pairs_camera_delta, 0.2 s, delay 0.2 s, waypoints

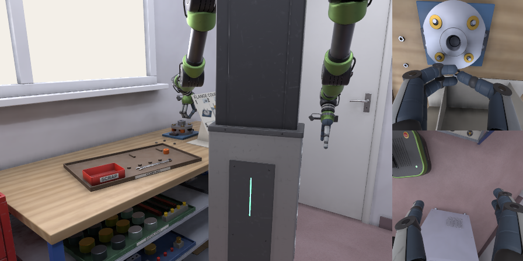R 631 55 1449, 1 97 23, 35 -21 91, 126, tips 0 -75 146, 12 74 147, -12 74 147. L -42 -71 1733, 1 97 23, 65 -18 74, 0, tips 0 8 129, 12 -9 131, -12 -7 131. Base. Camera 436, -1 -97 -23

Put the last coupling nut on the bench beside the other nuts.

R: position x=+0 y=+0 z=+0 rotation rx=+0.1 ry=+0.0 rz=+0.0 | L: position x=-10 y=+3 z=-14 thumb thumb_x=+0 thumb_y=-8 thumb_z=-6 index index_x=+0 index_y=+6 index_z=-3 middle middle_x=+0 middle_y=+6 middle_z=-3 | base forward=+0 left=+0 turn_left=+0.0
